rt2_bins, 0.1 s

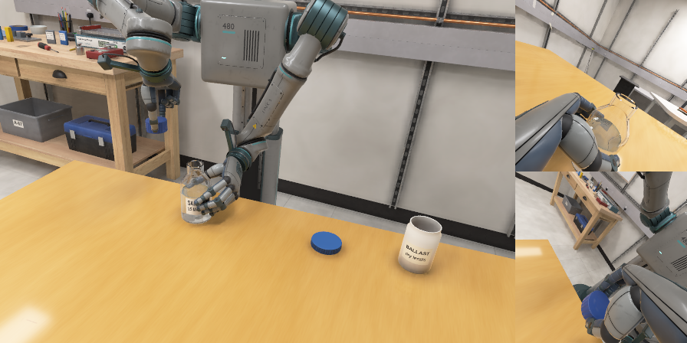R 490 -85 206, 0 2 -100, -94 -35 -1, 38, tips 16 18 122, 25 71 123, 6 71 123, -8 29 64, -17 31 56. L 545 30 66, 60 -70 -39, -77 -64 -1, 63, tips 14 -7 123, 21 -86 123, 3 -83 124, -13 -83 120, -28 -82 106. Camera 1238 330 507, -87 -20 -45, -25 97 6

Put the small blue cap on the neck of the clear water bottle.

0 138 124 133 128 128 158 191 128 128 128 128 128 128 128 128 128 128 128 128 128 128 128 132 111 128 128 128 128 124 128 128 128 128 128 128 128 128 128 128 128 128 128 128 128
